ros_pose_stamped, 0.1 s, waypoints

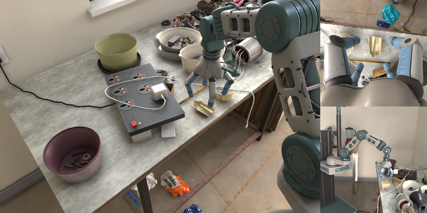R 612 244 99, -1 0 -100, -12 99 0, 100, tips 0 -60 157, 59 0 157, 0 59 157, -60 0 157. Camera -88 326 721, 70 10 -70, 9 -99 -6
pose: {position: {x: 0.6122, y: 0.2442, z: 0.0987}, orientation: {x: 0.058, y: -0.998, z: 0.001, w: 0.005}}
gripper: {position: 0.1003}
thumb: {thumb_x: 0.0000, thumb_y: -0.0598, thumb_z: 0.1570}
index: {index_x: 0.0595, index_y: 0.0000, index_z: 0.1574}
middle: {middle_x: 0.0000, middle_y: 0.0595, middle_z: 0.1574}
ring: {ring_x: -0.0595, ring_y: 0.0000, ring_z: 0.1574}

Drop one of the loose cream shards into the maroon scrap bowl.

pose: {position: {x: 0.6115, y: 0.2447, z: 0.0882}, orientation: {x: 0.057, y: -0.998, z: 0.000, w: 0.001}}
gripper: {position: 0.1004}
thumb: {thumb_x: 0.0000, thumb_y: -0.0600, thumb_z: 0.1570}
